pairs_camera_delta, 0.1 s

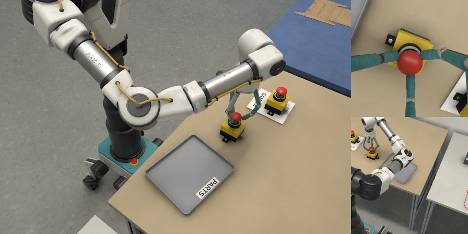R 214 -2 983, -2 66 75, 70 -53 48, 37, tips 0 -25 198, 22 12 199, -20 14 199. Camera 1677, 2 -66 -75

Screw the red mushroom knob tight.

position x=+1 y=+0 z=+0 rotation rx=-0.4 ry=+1.4 rz=+1.5 grip=+2 thumb thumb_x=+0 thumb_y=-1 thumb_z=+0 index index_x=+1 index_y=+1 index_z=+0 middle middle_x=-2 middle_y=+0 middle_z=+0
